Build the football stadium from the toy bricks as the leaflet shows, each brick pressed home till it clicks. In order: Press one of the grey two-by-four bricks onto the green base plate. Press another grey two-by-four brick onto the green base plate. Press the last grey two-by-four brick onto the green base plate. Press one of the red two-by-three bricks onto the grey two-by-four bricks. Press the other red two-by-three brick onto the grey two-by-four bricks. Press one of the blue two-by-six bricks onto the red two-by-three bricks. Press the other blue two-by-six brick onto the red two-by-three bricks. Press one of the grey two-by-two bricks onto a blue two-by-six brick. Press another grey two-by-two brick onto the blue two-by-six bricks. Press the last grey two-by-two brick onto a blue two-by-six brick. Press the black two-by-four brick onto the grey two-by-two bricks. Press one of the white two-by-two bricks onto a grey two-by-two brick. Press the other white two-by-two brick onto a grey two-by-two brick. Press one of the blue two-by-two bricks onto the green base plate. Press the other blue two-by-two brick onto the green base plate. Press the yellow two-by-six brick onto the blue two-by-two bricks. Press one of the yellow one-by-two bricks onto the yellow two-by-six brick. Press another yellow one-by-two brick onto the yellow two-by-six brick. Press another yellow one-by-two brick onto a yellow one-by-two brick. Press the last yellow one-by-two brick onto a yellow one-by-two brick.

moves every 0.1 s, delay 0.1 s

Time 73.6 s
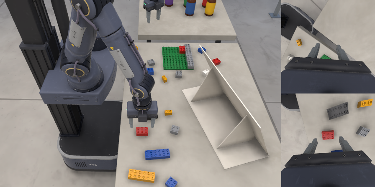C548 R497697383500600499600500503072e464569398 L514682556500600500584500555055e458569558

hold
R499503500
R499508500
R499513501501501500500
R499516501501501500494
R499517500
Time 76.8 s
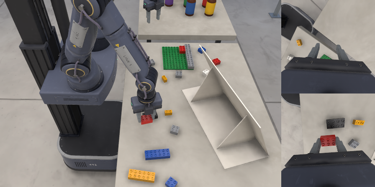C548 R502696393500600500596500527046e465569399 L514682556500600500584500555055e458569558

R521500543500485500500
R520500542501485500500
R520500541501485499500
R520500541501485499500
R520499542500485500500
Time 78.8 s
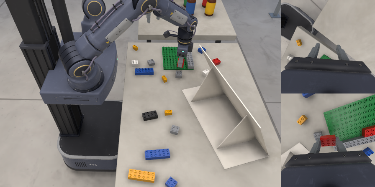C548 R548696481500600500519500598046e497590441 L514682556501600500584500555055e458569558

R513509526501487500500
R507513515501491500500
R502514505500494499500
R499508499
hold
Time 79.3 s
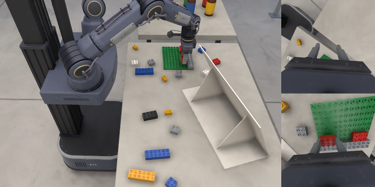C548 R553702491500600500502500600046e502601448 L514682556500600500584500555055e458569558

R499499499
hold
hold
R501501499500500501500
R503503499
R502504499
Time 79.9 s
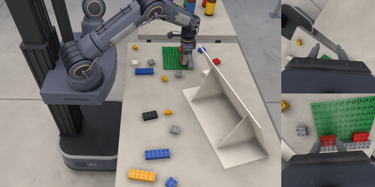C548 R553703491499600500502500600046e503601448 L514682556500600500584500555055e458569558

R501503499501500500500
R500503499
R499503499
hold
R499501499
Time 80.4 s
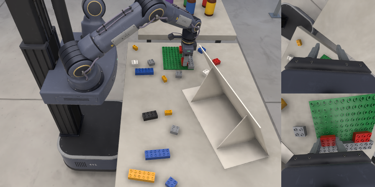C548 R554705491499600501502499600046e504603448 L514682556500600500584500555055e458569558

R500501500
R500502500
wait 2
R499501499
R499502499
R499503499
R499504499
R499505499
R499506499
hold
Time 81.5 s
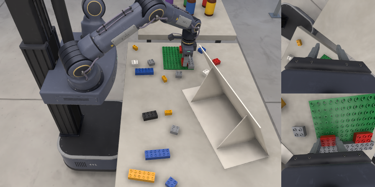C548 R554706491499600501502499600046e504604449 L514682556501600500584500555055e458569558

R499507499
R499508499
R499509499
R499510499
R499509499
R499509499
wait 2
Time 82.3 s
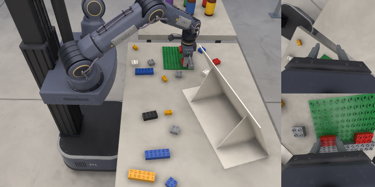C548 R554706491500600500502500600046e504604449 L514682556501600500584500555055e458569558

hold
hold
hold
R499507499
R499505499
R499502499
R499500499500500500515
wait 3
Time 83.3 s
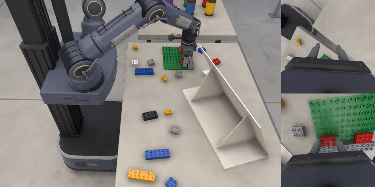C548 R554706491500600500502500600047e504604449 L515682556500600500584500555055e458569558

hold
hold
hold
R499499499
hold
R499499498
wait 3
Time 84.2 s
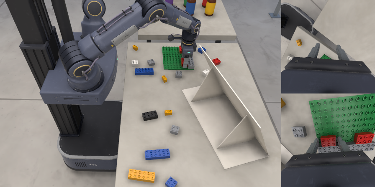C548 R554706490499600500502500600061e504604449 L514682556500600500584500555055e458569558

R499489500
R497478499
R489473490
R479476479500500500503
R472483471
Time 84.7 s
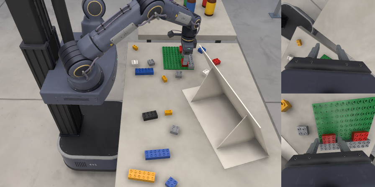C548 R552700489500600500502500600061e502599447 L514682556500600500584500555055e458569558

R467490468
R466495466
R465496464500500501497
R466496465
R467496465e483481474
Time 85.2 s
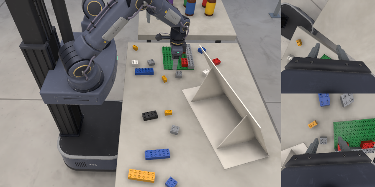C548 R536694473500600501502499600064e492583434 L514682556500600500584500555055e458569558

R470497462
R475498459
R481498455500499500500
R486499454
R491500453500498500500
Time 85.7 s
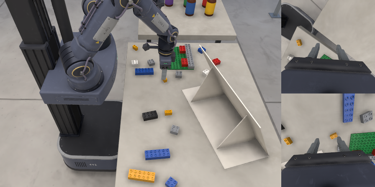C548 R522693453499600501501499600058e483575420 L514682556500600500584500555055e458569558

R493501453499498500503
R495501453
R495501451500499500500
R495501451500499500500
R495500452500498500503
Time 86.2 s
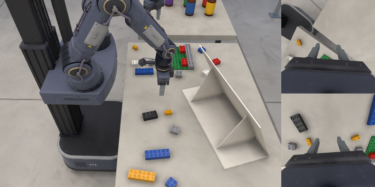C548 R519694428500600501499499600058e476573406 L514682556500600500584500555055e458569558

R495500452499498500496
R495501452499499500495
R495501452500499500500
R496501452500499500505
R495501453500498500500
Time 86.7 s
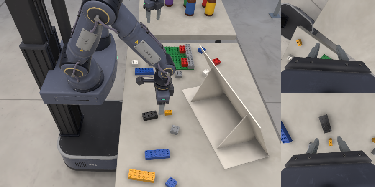C548 R516694403500600501496499600056e470573395 L514682556500600500584500555055e458569558

R495501453
R494501452499499500500
R495501453499499500500
R495501452500498500500
R495501454500498500500
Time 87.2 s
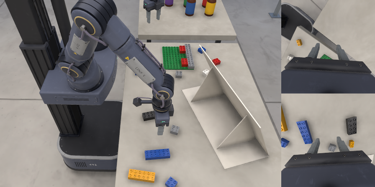C548 R514695381499600501494499600056e466575386 L514682556500600500584500555055e458569558

R495502457
R496503464499499499500
R497506476
R498508487
R499506496
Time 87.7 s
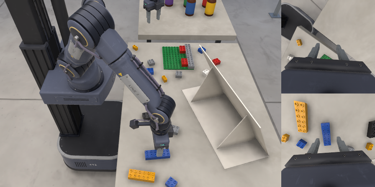C548 R512696359500600500491500600056e465579379 L514682556500600500584500555055e458569558

hold
R500499500500500500500
R500499500
hold
hold
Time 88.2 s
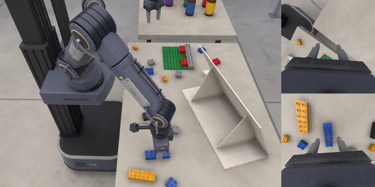C548 R512699357500600501491499600056e466580378 L514682556500600500584500555055e458569558

hold
R499499501
hold
R499499501
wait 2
R499503501
R499507501
R499511501
R498513501499500500494
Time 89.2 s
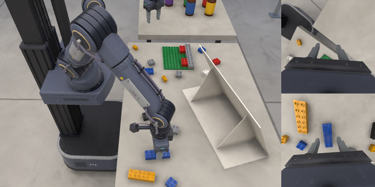C548 R512700357500600500491500600056e467581378 L514682556500600500584500555055e458569558

R498514501
R499514501500500500491
R499511501
R500507501
R499503500
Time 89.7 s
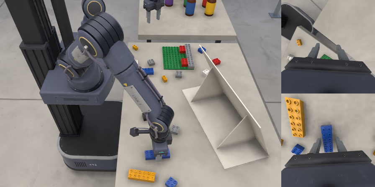C548 R512707358500600500491500600047e470584376 L514682556500600500584500555055e458569558

hold
hold
R500499501500500500460
R500499501500500500460
R500499500500500500460
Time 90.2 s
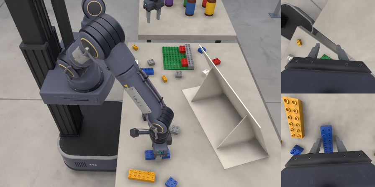C548 R512708358499600500491500600045e471585376 L514682556500600500584500555055e458569558

R499499500500500499463
hold
R499499500500500500500
hold
hold
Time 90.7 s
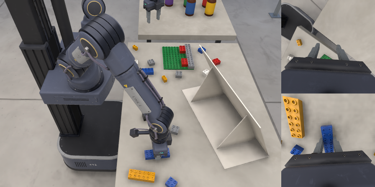C548 R512708358500600500491500600031e471585376 L514682556500600500584500555055e458569558

hold
R499489500500504500500
R499478502500508500500
R501472512500512500500
R503474523500515500500
R506482535500516500500
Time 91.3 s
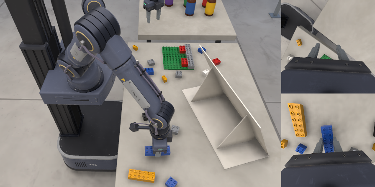C548 R512701359500600500501500600030e468580379 L514682556500600500584500555055e458569558

R507492543500514500500
R507497547500513500500
R507498546500513500500
R507498547500514500500
R507498546500513500500
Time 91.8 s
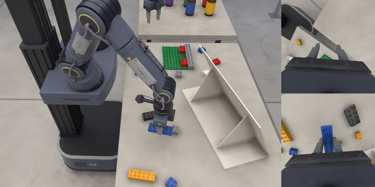C548 R516696381500600500527500596030e469575390 L514682556500600500584500555055e458569558

R506497545501513500500
R507497547501513500500
R506498546500513500500
R505499547500513500500e510499523
R506498547500514500500
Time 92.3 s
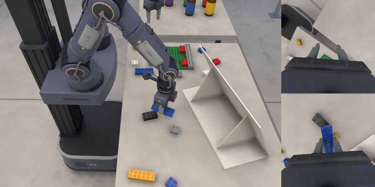C548 R519695402500600500547500588030e474573402 L514682556500600500584500555055e458569558

R506498546501513500500
R507497547501513499500
R507497546500513499500
R507497546500513500500
R507498546501513500500
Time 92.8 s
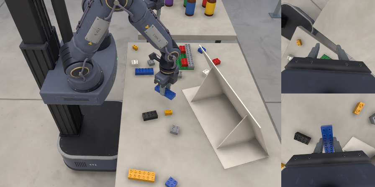C548 R523694429500600500568500573030e479573416 L514682556500600500584500555055e458569558

R508498546501513500500
R509498546500514500500
R511498544500513500500
R514498543500513499500
R520498541501514499500
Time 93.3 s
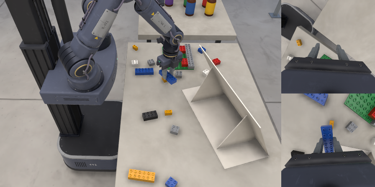C548 R528694451499600500583501556030e483575433 L514682556500600500584500555055e458569558

R525498539501514500500
R529498536501513500500
R531499534500513500500
R532499532500513499500
R533499532500513499500
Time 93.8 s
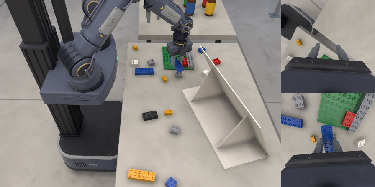C548 R542693474499600500595501532030e489584448 L514682556501600500584500555055e458569558

R533499531500513499500
R533500530501513500500
R527503525501513500500
R521508520500512499500
R512512512500510499500
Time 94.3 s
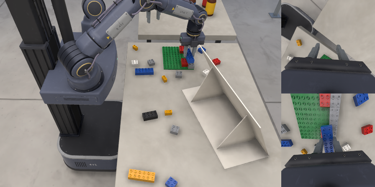C548 R559693490499600500600501508030e497599459 L514682556501600500584500555055e458569558

R504513503500508499500
R500508499
hold
hold
hold
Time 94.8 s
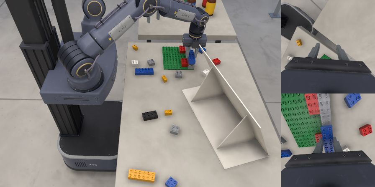C548 R562698493500600500600500497030e499605463 L514682556500600500584500555055e458569558

hold
hold
R499499498
hold
R499499498
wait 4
R500501500501500500500
R500503500
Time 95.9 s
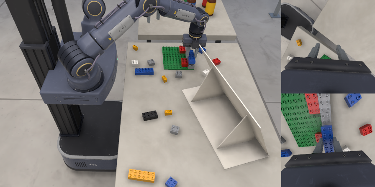C548 R562698493500600500600500497030e499605462 L514682556500600500584500555055e458569558

R499503500501500500500
R499502500
R499502499
R499502499
R499502499
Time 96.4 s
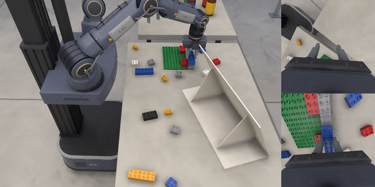C548 R562700493500600501600500497030e499606462 L514682556500600500584500555055e458569558

R499501499
R499501499
R499501499
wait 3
R499503499
hold
R499504499
R499505499
R499506499
R499507499
R499508499
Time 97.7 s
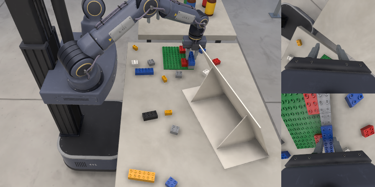C548 R562701493500600501600500497030e500607462 L514682556501600500584500555055e458569558

R499509499
R499510499
R499511499
R499512499
R499513499
R499514499
R499515499
R499516499
R499517500
R499518500
hold
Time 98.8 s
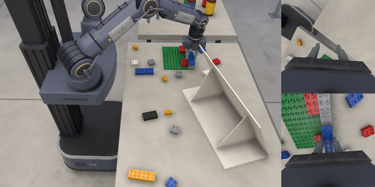C548 R562701493500600501600500498030e500607462 L514682556501600500584500555055e458569558

R499517500
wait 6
R499513499
R499509499
R499505499
R499501500500501500515
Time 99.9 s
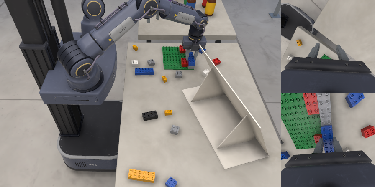C548 R562702493500600501600500498030e500607462 L514682556501600500584500555055e458569558

R498500500
R498500499
hold
hold
hold
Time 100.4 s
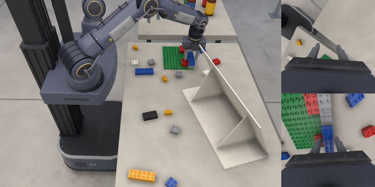C548 R562702493500600501600500497045e500607463 L514682556500600500584500555055e458569558

hold
hold
R500489499
R498479498500500500504
R490473491
R480477482
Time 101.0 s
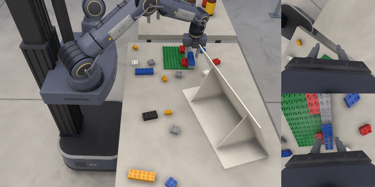C548 R562698493500600501600500497045e498604462 L514682556500600500584500555055e458569558

R473484476e485465482
R468492471
R466497469
R465498469
R466497468500500500505
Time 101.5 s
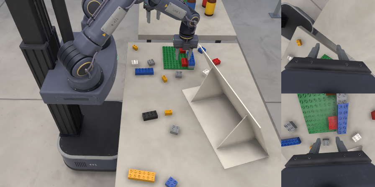C548 R547691479500600501600500497049e490587453 L514682556500600500584500555055e458568558

R468498466500500500503
R473499464500501501500
R477499460500502501500
R486500457500504500500
R491502454500505500500
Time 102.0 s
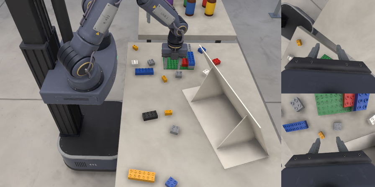C548 R533690461500600501600500495052e482576443 L514682556500600500584500555055e458569558

R496503453500506500500
R499503454499506500500
R500503454499505501504
R499503454500505500500
R499503453500506500500
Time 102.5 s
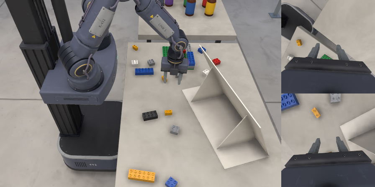C548 R532692439500600501599500486052e481573431 L514682556500600500584500555055e458569558

R499502455500506500500
R499502455500505500500
R499502454500505500500
R499503454499506500500
R499502454499506500500
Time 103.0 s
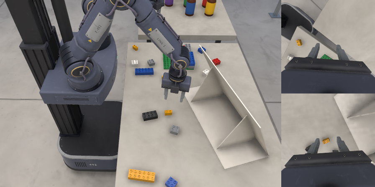C548 R531693413500600501597500475056e482574418 L514682556500600500584500555055e458569558

R499502454500505500503
R499503455500505500500
R500504460500505500500
R500505466499505500500
R499507477499503500503
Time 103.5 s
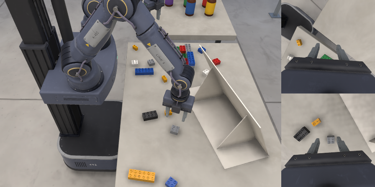C548 R531695390500600501594501466059e483577408 L514682556500600500584500555055e458569558

R498509487500501500497
R499506495
R500502499
hold
hold
hold
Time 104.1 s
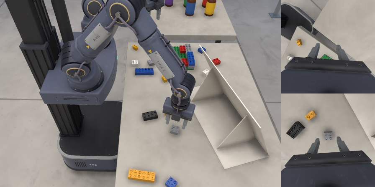C548 R531698385500600501593501464056e485579405 L514682556500600500584500555055e458569558

hold
hold
hold
R499500501
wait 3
L498501491500496500500
L496502480500492500500
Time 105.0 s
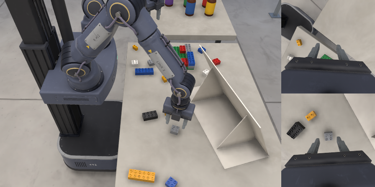C548 R531698386500600501593501464056e486579405 L514682556500600500583500555055e458569558

L494504468500489500500
L493505462500487500500
L492507458500485500500
L492507457500484500500
L492506457500484500500
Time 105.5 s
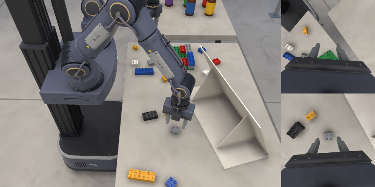C548 R531698386500600501593501464056e486579405 L511685538500600500569500573055e461568554

L492505458500485500500
R499499500 L492506458499485499500
L492506458499484500500
L492506458499484500500
L492505458500484500500
